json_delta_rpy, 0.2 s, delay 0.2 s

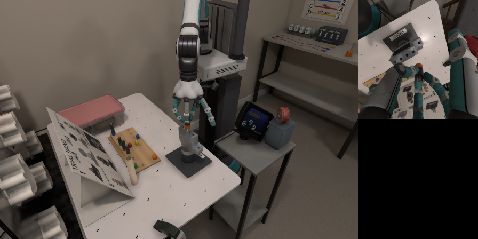R 412 490 257, 11 15 -98, 94 31 15, 15, tips 0 -12 146, 91 -30 145, 10 14 146, -10 14 146, -99 -32 140. Base. Camera 730 1063 743, -35 -72 -60, -89 46 -3

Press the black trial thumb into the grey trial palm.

{"arm": {"position": {"x": -7.2, "y": 9.2, "z": -33.6}, "rotation": {"roll": -2.0, "pitch": 1.5, "yaw": -1.2}, "grip": 0.00}}
